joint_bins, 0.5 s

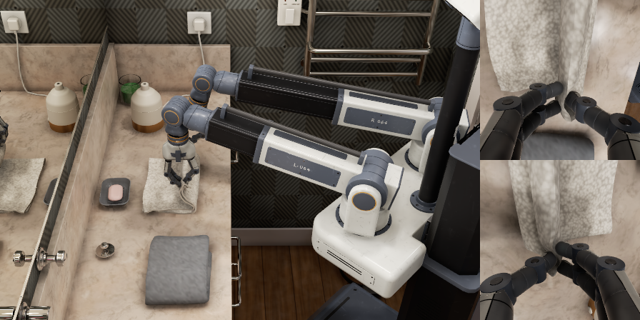R joints -34 96 266 0 -81 -11, 670 250 99, 22 15 -96, 68 68 26, 0, tips 0 -12 145, 12 3 147, -12 3 146. L joints 25 99 120 0 -99 21, 535 395 104, 0 0 -100, -70 -71 0, 1, tips 0 14 145, 12 -4 147, -12 -5 146. Torso joints 615. Camera -540 1280 1308, 53 -56 -63, -72 -70 1

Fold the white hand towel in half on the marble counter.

128 125 125 131 142 126 0 128 128 128 128 128 128 128 128 128 128 126 122 124 142 129 0 128 128 128 128 128 128 128 128 128 128
